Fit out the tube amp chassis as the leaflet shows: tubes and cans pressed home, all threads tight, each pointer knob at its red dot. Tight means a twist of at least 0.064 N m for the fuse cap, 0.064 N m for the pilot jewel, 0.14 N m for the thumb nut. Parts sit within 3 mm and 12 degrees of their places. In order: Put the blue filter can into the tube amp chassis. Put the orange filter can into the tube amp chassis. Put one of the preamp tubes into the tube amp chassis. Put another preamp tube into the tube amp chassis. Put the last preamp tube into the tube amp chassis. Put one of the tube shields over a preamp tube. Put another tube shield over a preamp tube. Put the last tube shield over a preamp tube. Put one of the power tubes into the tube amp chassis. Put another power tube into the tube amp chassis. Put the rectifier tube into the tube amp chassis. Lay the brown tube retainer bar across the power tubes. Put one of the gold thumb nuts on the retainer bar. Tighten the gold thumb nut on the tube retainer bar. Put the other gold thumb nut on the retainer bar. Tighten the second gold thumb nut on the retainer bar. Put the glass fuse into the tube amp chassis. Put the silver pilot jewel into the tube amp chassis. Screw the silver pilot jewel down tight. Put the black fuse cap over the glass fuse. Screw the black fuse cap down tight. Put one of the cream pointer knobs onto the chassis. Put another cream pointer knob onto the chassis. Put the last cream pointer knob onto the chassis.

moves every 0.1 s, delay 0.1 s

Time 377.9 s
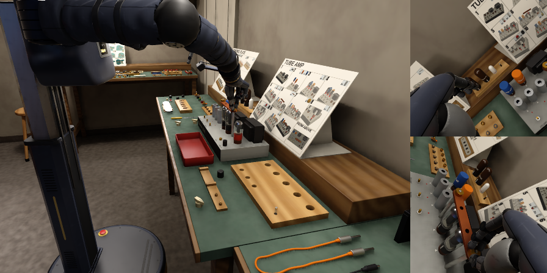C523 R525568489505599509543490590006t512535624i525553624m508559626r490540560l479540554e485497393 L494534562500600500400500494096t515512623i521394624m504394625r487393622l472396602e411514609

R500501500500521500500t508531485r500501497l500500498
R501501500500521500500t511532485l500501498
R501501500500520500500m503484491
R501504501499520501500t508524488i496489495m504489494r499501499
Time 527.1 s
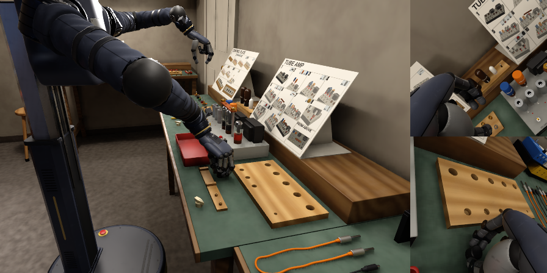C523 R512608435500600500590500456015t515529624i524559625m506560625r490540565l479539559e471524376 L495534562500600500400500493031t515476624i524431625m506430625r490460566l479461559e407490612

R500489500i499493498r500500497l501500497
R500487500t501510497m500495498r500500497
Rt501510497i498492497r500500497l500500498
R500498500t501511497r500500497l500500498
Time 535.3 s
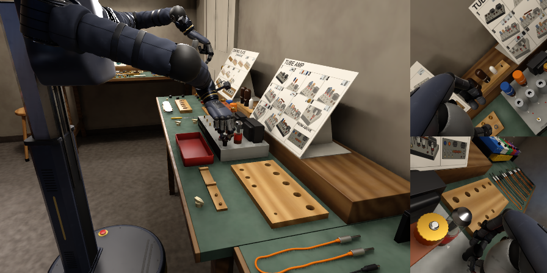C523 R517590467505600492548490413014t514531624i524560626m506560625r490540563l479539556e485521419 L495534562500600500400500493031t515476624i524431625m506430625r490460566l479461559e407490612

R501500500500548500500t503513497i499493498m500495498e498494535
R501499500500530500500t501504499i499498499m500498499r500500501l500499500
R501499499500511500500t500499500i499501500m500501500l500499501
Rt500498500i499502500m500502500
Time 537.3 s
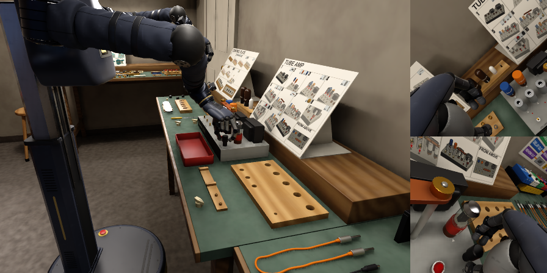C523 R517590467510599495589489457033t514522624i524571626m506571625r490540566l478539559e488508409 L495534562500600500400500493031t515476624i524431625m506430625r490460566l479461559e407490612

R499500499501489500500i500494500
Rt500504500i500496500m500496500
Rt500504500i500496500m500496500
Rt500504500i500495500m500496500
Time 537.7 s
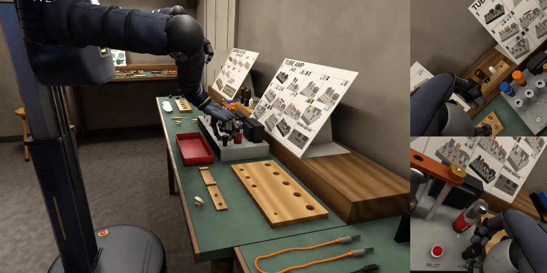C523 R517590467511599498598489483023t515527624i524564625m506566625r490540566l478539559e487505402 L495534562500600500400500493031t515476624i524431625m506430625r490460566l479461559e407490612

Rt500504500i500495500m500496500
Rt500499500i500501500m500496500
R500500500500504500500t500501500i500499500m500501500
R501500500500521501500t500507498i499495499m500498499r500500499e502508519
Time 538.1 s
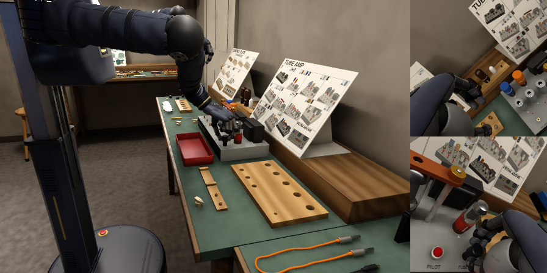C523 R517590467511599499598489482017t515530625i524562626m506562625r490540566l478539559e487505402 L495534562500600500400500493031t515476624i524431625m506430625r490460566l479461559e407490612

R501500501500540501500t501513496i499492498m500496498r500500497l501500497
R501499502500550500500t501512497i499494498e500523539
R501500501499553500500t502513497i499494498r500500497
R501499500499553500500t503514496i498493497m499496498r500500497l501501498
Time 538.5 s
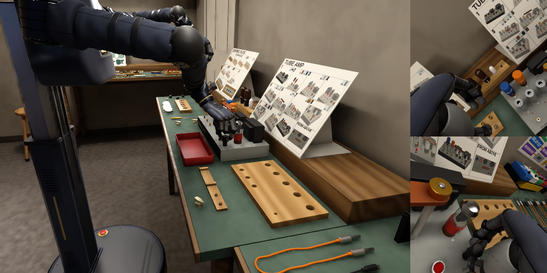C523 R517590467508600494578490438015t514531624i524560626m507561625r490540564l479539557e487511413 L494534562500600500400500493031t515476624i524431625m506430625r490460566l479461559e407490612

R501499500500552500500t504516496i498492498m499495498r500500497l500501498e493520535
R501499500500552500500t504517495i498491497m499494498r500500497l500500498
R501499500499548500500t503513496i499493498m500496498l500500499
R500500499499530500500t501504499i500497499m500499499r500500501
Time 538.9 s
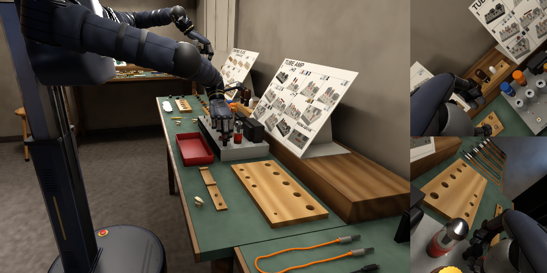C523 R517590467501600490512490401014t514532624i524561626m506561624r490540560l479540554e484520428 L495534562500600500400500493031t515476624i524431625m506430625r490460566l479461559e407490612

R500499499500511500500t500499500i500501500m500501500l500500501
R500499499t500498500i500502500m500503500
Rt500497500i500503500m500504500
Rt500496500i500504500m500505500
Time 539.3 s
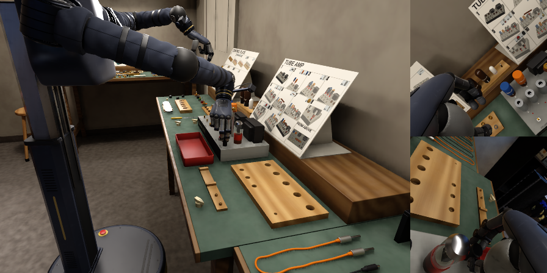C523 R517590467498599490485490402018t514529625i524562626m506562624r491540561l479540555e483523433 L495534562500600500400500493031t515476624i524431625m506430625r490460566l479461559e407490612

Rt501493500i500508500m500506501r500500502l500500502
Rt501495500m501505501r500500503
Rr500501503
Rr500500502l500500502
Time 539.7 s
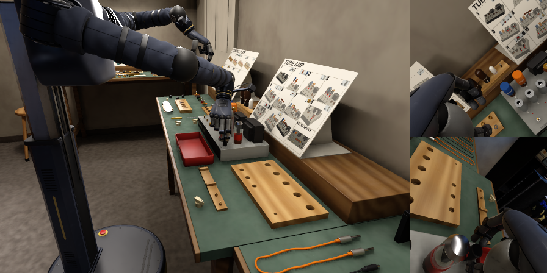C523 R517590467498599490486490402031t514523625i524569626m506569625r491540563l478540556e483523433 L495534562500600500400500493031t515476624i524431625m506430625r490460566l479461559e407490612

Rm500501500r500500502
hold
Rl501499502
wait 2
R500500500500479499500e505492488
R499500500500458499500
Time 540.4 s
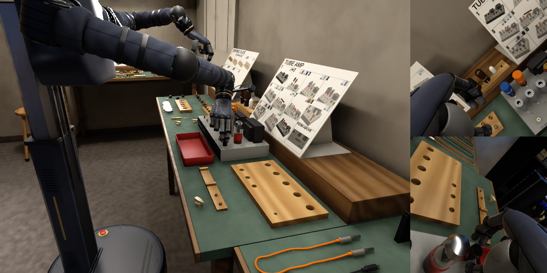C523 R517590467498599490486490402033t514522624i524571626m506571625r491540566l479539560e483523433 L495534562500600500400500493031t515476624i524431625m506430625r490460566l479461559e407490612

R498500499500449500500
R499500499500448500500e508479467
R499500498500448500500
R499500499500449500500e505474465
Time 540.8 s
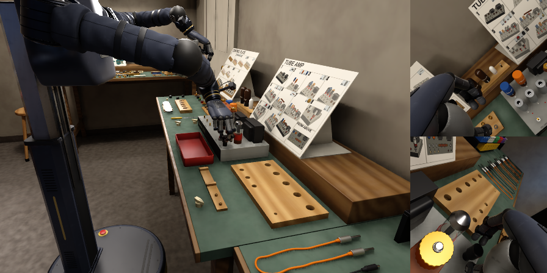C523 R517590467506599491552490415033t514522624i524571626m506571625r491540566l479539560e486516421 L495534562500600500400500493031t515476624i524431625m506430625r490460566l479461559e407490612

R499500499500449500500 L500500500
R499499499500452500500t501505500i500494500m500496500
R499499499500470500500t501506500i500493500m500495500
Ri499493500m500495500
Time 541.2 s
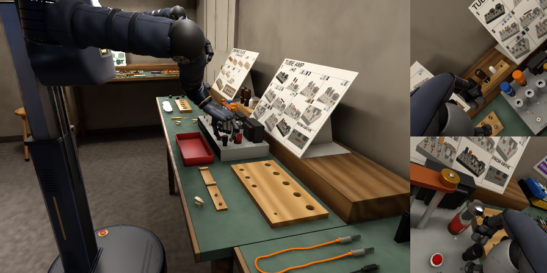C523 R517590467510599497596489473032t515523624i524570626m506570625r491540566l479539560e487506405 L495534562500600500400500493031t515476624i524431625m506430625r490460566l479461559e407490612

Rt500505500i499493500m500495500
Rt500504500i500493500m500495500
R500500500500500500500t500504500i500493499m500495500
R500500499500504500500t500499500i500499499m500495500e501499505
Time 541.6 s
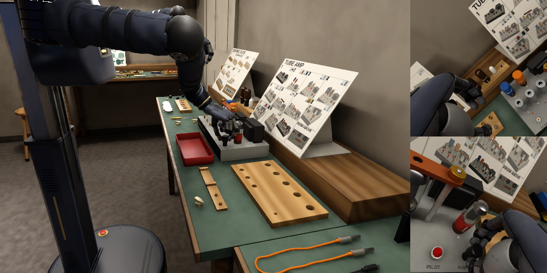C523 R517590467511599498598489482018t515529625i524561626m506563625r491540566l479539560e487505402 L495534562500600500400500493031t515476624i524431625m506430625r490460566l479461559e407490612

R500500500500522500500t500502500i499496499m500499500e502508519
R501500501500541500500t501509497i499493498m500497498r499500499l500500499
R500501502500550500500t501517495i498490497m500495497r500500497l500500497e499525537
R500500502500551500500t503520494i498490497m499493497
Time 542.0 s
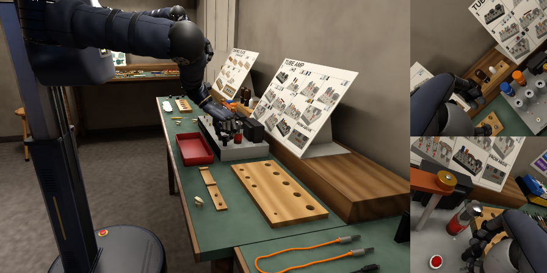C523 R517590467510599495588489453016t514529625i524559626m506561625r490540566l479539560e487509409 L495533562500600500400500493031t515476624i524431625m506430625r490460566l479461559e407490612

R501500501500552500500m499493497r500500497l501500497e495521537
R501500500500552500500i498490497r500500497l501501497
R501499500500552500500t505517495
R501500500500549500500t504513496i498492497m500495497l500500499e492512531
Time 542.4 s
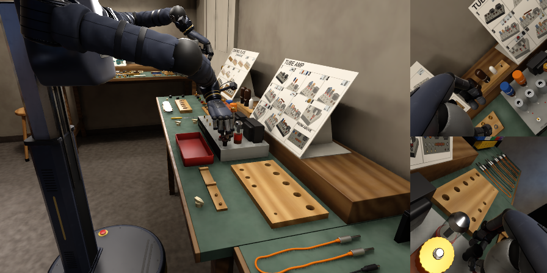C523 R517590467504599490531490406014t513531624i524559626m506560625r490540562l479539556e485518425 L495534562500600500400500493031t515476624i524431625m506430625r490460566l479461559e407490612

R500500500500531500500t501504499i499497499m500498499r500500501l500499501
Rt500499500i500501500m500501500
R500499500500501500500t500498500i500502500m500502500
Rt500497500i500503500m500503500r500500501
